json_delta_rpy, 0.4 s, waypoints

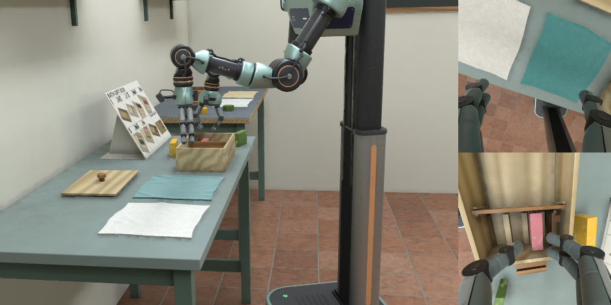R 426 -259 122, 13 -4 -99, 94 -30 14, 33, tips 0 -26 146, 12 25 147, -12 25 147. L 553 240 203, 0 0 -100, 0 -100 0, 126, tips 0 75 145, 12 -74 147, -12 -74 147. Base. Camera 689 1936 563, -15 -96 -24, -99 16 -2

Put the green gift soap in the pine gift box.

{"right": {"position": {"x": -26.3, "y": -27.6, "z": 28.6}, "rotation": {"roll": 1.5, "pitch": 4.1, "yaw": -3.7}, "grip": 0.32, "thumb": {"thumb_x": 0.0, "thumb_y": -3.0, "thumb_z": 0.0}, "index": {"index_x": 0.0, "index_y": 3.0, "index_z": 0.0}, "middle": {"middle_x": 0.0, "middle_y": 3.0, "middle_z": 0.0}}, "left": {"position": {"x": 0.1, "y": -0.2, "z": 0.0}, "rotation": {"roll": 0.0, "pitch": 0.1, "yaw": 0.0}}, "base": {"forward": -0.1, "left": 0.0, "turn_left": 0.0}}
